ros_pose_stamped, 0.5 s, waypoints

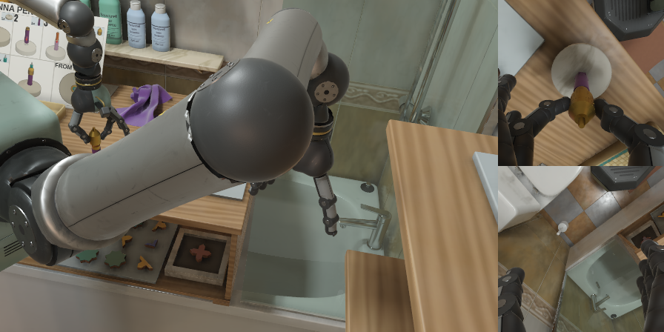R 407 -378 327, 0 0 -100, 0 100 0, 126, tips 0 -75 145, 23 74 147, 0 74 147, -23 74 147. L 407 238 140, 0 0 -100, -97 26 0, 21, tips 0 21 144, 23 -78 145, 0 -18 146, -23 -78 145. Base. Camera -133 -687 863, 63 49 -61, 67 -74 10
right_pose: {position: {x: 0.4066, y: -0.3777, z: 0.3268}, orientation: {x: 0.000, y: -1.000, z: -0.001, w: 0.001}}
right_gripper: {position: 0.1261}
right_thumb: {thumb_x: 0.0000, thumb_y: -0.0753, thumb_z: 0.1451}
right_index: {index_x: 0.0230, index_y: 0.0736, index_z: 0.1467}
right_middle: {middle_x: 0.0000, middle_y: 0.0736, middle_z: 0.1467}
right_ring: {ring_x: -0.0230, ring_y: 0.0736, ring_z: 0.1467}
left_pose: {position: {x: 0.4074, y: 0.2381, z: 0.1402}, orientation: {x: -0.608, y: 0.794, z: -0.001, w: 0.002}}
left_gripper: {position: 0.0211}
left_thumb: {thumb_x: 0.0000, thumb_y: 0.0212, thumb_z: 0.1444}
left_index: {index_x: 0.0230, index_y: -0.0777, index_z: 0.1449}
left_middle: {middle_x: 0.0000, middle_y: -0.0176, middle_z: 0.1461}
left_ring: {ring_x: -0.0230, ring_y: -0.0780, ring_z: 0.1453}
base: {forward: 0.0000, left: 0.0000, turn_left: 0.000}

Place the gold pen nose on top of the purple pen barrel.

right_pose: {position: {x: 0.4071, y: -0.3776, z: 0.3267}, orientation: {x: 0.000, y: -1.000, z: 0.000, w: 0.001}}
left_pose: {position: {x: 0.4077, y: 0.2365, z: 0.1309}, orientation: {x: -0.608, y: 0.794, z: -0.001, w: -0.003}}
left_gripper: {position: 0.0062}
left_thumb: {thumb_x: 0.0000, thumb_y: 0.0052, thumb_z: 0.1388}
left_index: {index_x: 0.0230, index_y: -0.0778, index_z: 0.1448}
left_middle: {middle_x: 0.0000, middle_y: 0.0047, middle_z: 0.1366}
left_ring: {ring_x: -0.0230, ring_y: -0.0777, ring_z: 0.1454}
